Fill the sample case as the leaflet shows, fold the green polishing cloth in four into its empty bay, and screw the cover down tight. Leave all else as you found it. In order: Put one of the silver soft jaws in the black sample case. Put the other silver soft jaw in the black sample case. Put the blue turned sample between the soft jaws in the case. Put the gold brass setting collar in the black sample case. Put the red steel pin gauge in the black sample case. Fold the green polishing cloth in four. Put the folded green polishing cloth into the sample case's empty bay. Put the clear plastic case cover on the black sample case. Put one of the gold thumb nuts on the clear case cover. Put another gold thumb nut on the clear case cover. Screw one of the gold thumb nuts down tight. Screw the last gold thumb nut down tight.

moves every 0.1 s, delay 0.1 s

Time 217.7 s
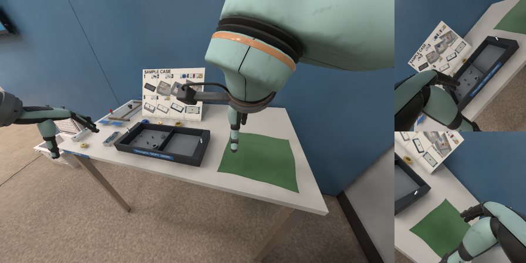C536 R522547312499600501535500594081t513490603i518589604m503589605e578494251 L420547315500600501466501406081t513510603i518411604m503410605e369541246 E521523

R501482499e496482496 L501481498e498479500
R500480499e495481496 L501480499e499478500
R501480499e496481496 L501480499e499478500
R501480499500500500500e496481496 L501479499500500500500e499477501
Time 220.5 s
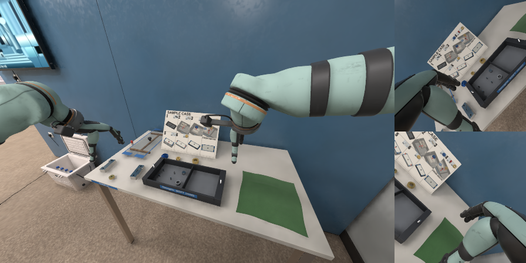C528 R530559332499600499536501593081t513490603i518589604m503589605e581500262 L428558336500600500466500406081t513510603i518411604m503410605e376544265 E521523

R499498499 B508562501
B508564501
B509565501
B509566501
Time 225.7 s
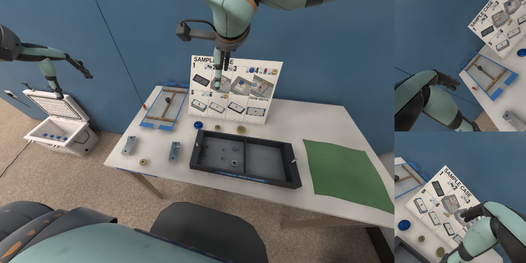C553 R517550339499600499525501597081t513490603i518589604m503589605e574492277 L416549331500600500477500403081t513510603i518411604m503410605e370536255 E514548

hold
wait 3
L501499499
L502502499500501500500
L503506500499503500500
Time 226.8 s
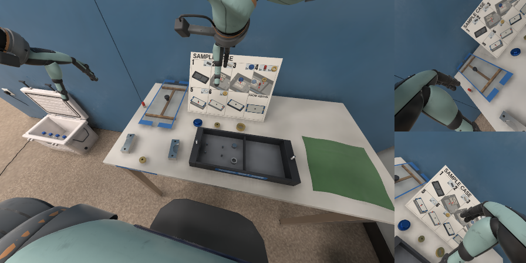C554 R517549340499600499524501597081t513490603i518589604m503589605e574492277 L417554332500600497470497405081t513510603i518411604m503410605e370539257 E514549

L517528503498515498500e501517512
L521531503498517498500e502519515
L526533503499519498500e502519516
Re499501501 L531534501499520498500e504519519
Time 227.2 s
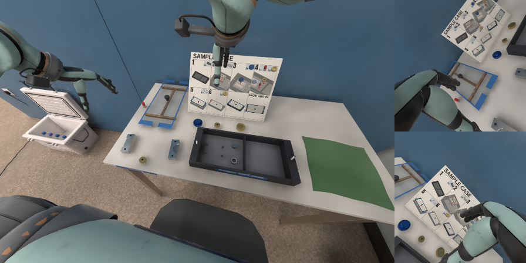C554 R517550340499600499524501597081t513490603i518589604m503589605e574492277 L424568334501600494449495414081t513510603i518411604m503410605e371546262 E514549

L535534500500522497500e507519521
L538533498501523497500e508519523
L541531495501524497500e509516524
L542529493502524497500e512513527
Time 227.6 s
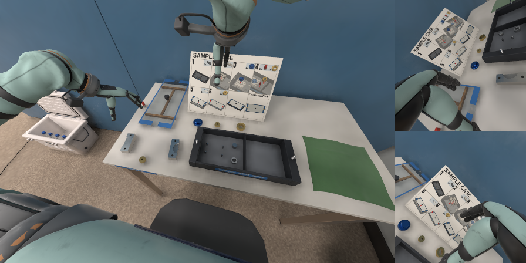C554 R517549339499600499524501597081t513490603i518589604m503589605e574491277 L439584335501600492424496435081t513510603i518411604m503410605e373553271 E514549

L540528491502524498500e512511526
L538525489503523498500e513508525
L535521487503521498500e513505523
L531519486503520499500e513503522
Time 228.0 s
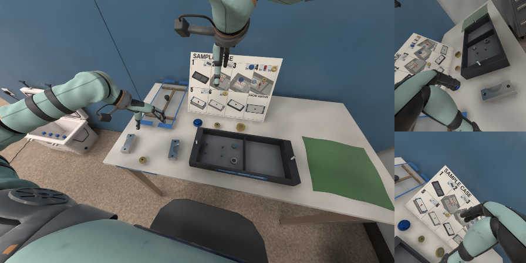C554 R517550339499600499524501597081t513490603i518589604m503589605e574491277 L456597332501600494406499467081t513510603i518411604m503410605e378557283 E514549

L526515487503518500500e512500520
L521513488503515500500e511498517
L516511489502512499500e509498513
L511507491502510500500e507498510
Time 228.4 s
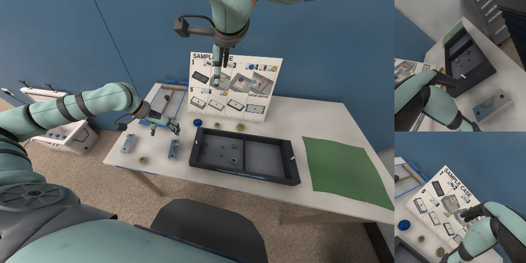C554 R517550339499600499524501597081t513490603i518589604m503589605e574491277 L468605327500600498400500494081t513510603i518411604m503410605e383557292 E514549

L507504493501507500500e505499507
L504501496e503499504
L502499498
L501498499501500500500
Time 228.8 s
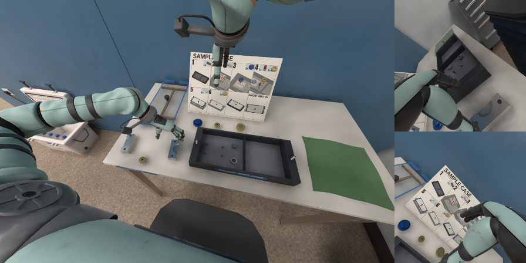C554 R517550339499600499524501597081t513490603i518589604m503589605e574491277 L471608325500600500400500505081t513510603i518411604m503410605e385556295 E514549

hold
L501499498500500500500
hold
hold
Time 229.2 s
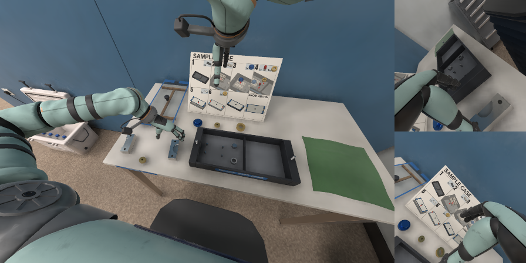C554 R517550339499600499524501597081t513490603i518589604m503589605e574491277 L471608325500600500400500505081t513510603i518411604m503410605e385556295 E514549

L501497498
hold
hold
L501499499m500501500
L501507499t500497501i500502501
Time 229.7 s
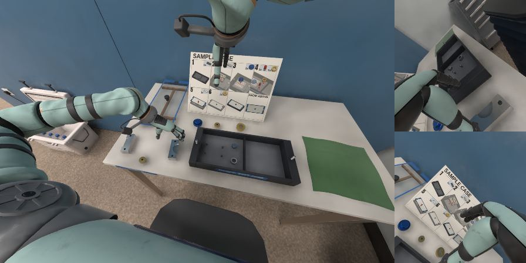C554 R517550339499600499524501597081t513490603i518589604m503589605e574491277 L471608324500600500400500505081t513510603i518411604m503410605e385556295 E514549

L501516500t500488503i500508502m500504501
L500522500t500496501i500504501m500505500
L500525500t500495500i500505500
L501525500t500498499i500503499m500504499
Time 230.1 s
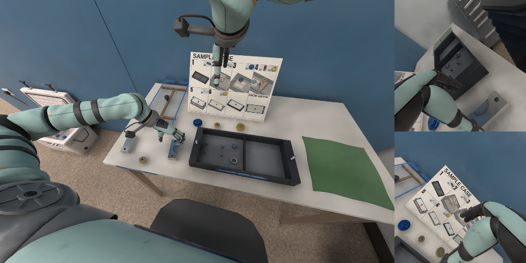C554 R517550339499600499524501597081t513490603i518589604m503589605e574491277 L471615325500600500400500505075t513503605i518417606m503414606e386560295 E514549

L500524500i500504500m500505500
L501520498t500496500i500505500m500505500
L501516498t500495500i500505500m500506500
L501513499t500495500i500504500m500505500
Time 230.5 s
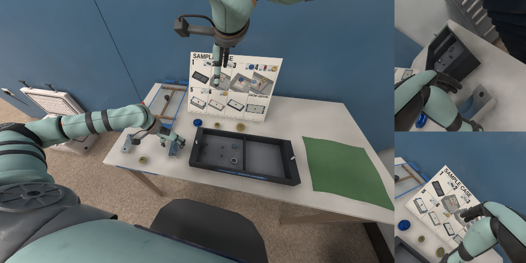C554 R517550339499600499524501597081t513490603i518589604m503589605e574491277 L471626325500600500400500505068t513501604i518421605m504420605e387567294 E514549

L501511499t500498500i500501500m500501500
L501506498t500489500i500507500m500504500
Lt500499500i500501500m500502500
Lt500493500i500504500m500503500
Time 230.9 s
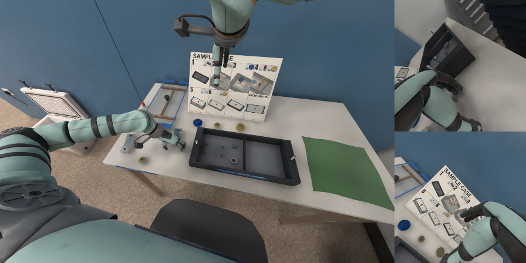C554 R517550339499600499524501597081t513490603i518589604m503589605e574491277 L471631325500600500400500505058t513495605i518426605m504424605e388570294 E514549

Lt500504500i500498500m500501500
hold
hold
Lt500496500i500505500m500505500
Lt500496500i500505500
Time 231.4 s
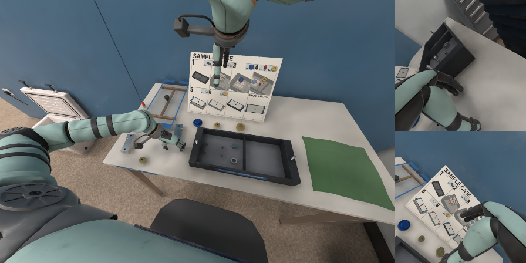C554 R517550339499600499524501597081t513490603i518589604m503589605e574491277 L471631325500600500400500505056t513495605i518427605m504426605e388570294 E514549

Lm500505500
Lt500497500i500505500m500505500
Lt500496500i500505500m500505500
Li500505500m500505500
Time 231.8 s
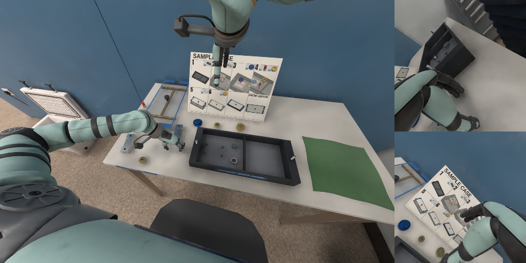C554 R517550339499600499524501597081t513490603i518589604m503589605e574491277 L471631325500600500400500505046t513491605i518432605m504432605e388570294 E514549

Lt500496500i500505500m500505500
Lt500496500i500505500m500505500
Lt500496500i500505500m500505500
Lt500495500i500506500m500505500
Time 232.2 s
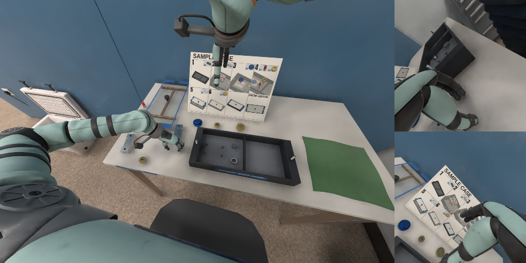C554 R517550339499600499524501597081t513490603i518589604m503589605e574491277 L471631325500600500400500505035t513486605i518439605m504438605e388570294 E514549

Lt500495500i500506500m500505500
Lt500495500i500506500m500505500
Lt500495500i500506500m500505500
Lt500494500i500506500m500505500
